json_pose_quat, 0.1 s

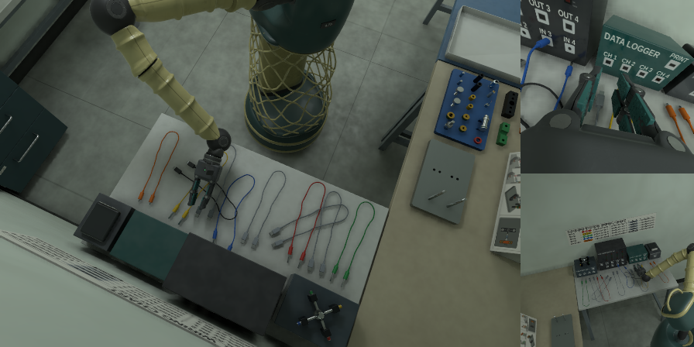R 661 -673 67, 72 -60 -34, -64 -77 0, 29. Base. Camera 983 -580 1175, -30 13 -95, 34 94 2
{"arm": {"position": [0.661, -0.673, 0.067], "rotation": [0.193, 0.771, -0.278, 0.540], "gripper": 0.029}, "base": [0.000, 0.000, 0.000]}

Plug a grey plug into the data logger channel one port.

{"arm": {"position": [0.662, -0.673, 0.065], "rotation": [0.193, 0.771, -0.277, 0.540]}, "base": [0.000, 0.000, 0.001]}
